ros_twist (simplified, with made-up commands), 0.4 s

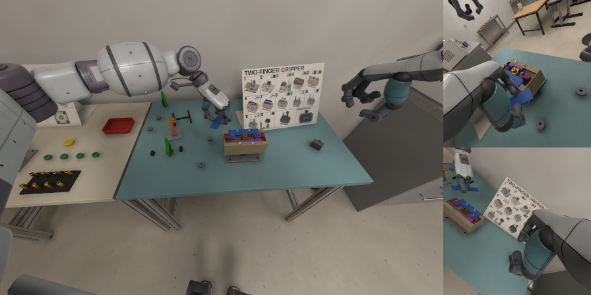R 614 -297 300, 0 0 -100, 90 43 0, 13, tips 24 34 133, 26 82 135, 9 54 93. L 690 123 129, 1 -2 -100, 20 98 -1, 13, tips 25 -34 134, 26 -80 136, 8 -55 79. Base. Head 11 51. Camera 203 14 561, 62 12 -77, 18 -98 0

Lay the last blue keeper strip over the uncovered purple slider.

right_twist: {linear: {x: 0.000, y: 0.000, z: 0.000}, angular: {x: 0.00, y: 0.00, z: 0.00}}
right_gripper: {position: 0.014}
right_thumb: {thumb_x: 0.000, thumb_y: 0.000, thumb_z: 0.000}
right_index: {index_x: 0.000, index_y: 0.000, index_z: 0.000}
right_middle: {middle_x: 0.000, middle_y: 0.000, middle_z: 0.000}
left_twist: {linear: {x: -0.055, y: -0.078, z: 0.018}, angular: {x: 0.00, y: 0.00, z: -0.71}}
left_gripper: {position: 0.000}
left_thumb: {thumb_x: 0.000, thumb_y: 0.000, thumb_z: 0.000}
left_index: {index_x: 0.000, index_y: 0.000, index_z: 0.000}
left_middle: {middle_x: 0.000, middle_y: 0.000, middle_z: 0.000}
cmd_vel: {linear: {x: 0.000, y: 0.000}, angular: {z: 0.000}}
head: {pan: 0.00, tilt: 0.00}
